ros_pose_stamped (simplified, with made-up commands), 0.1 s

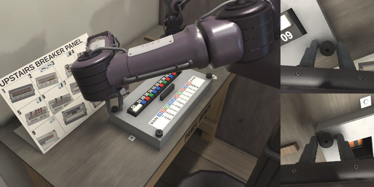R 469 -219 904, 0 -1 -100, -97 23 0, 36. L 470 196 903, 0 1 -100, 51 86 1, 36. Base. Camera -24 693 1572, 45 -61 -65, -81 -59 -1
right_pose: {position: {x: 0.4690, y: -0.2186, z: 0.9038}, orientation: {x: 0.622, y: -0.783, z: 0.002, w: 0.002}}
right_gripper: {position: 0.0360}
left_pose: {position: {x: 0.4699, y: 0.1964, z: 0.9028}, orientation: {x: -0.264, y: -0.964, z: -0.004, w: 0.002}}
left_gripper: {position: 0.0360}
base: {forward: 0.0000, left: 0.0000, turn_left: 0.000}

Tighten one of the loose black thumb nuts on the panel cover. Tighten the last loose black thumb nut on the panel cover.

right_pose: {position: {x: 0.4694, y: -0.2192, z: 0.9032}, orientation: {x: 0.798, y: -0.602, z: 0.002, w: 0.002}}
left_pose: {position: {x: 0.4703, y: 0.1957, z: 0.9040}, orientation: {x: -0.010, y: -1.000, z: -0.001, w: 0.000}}
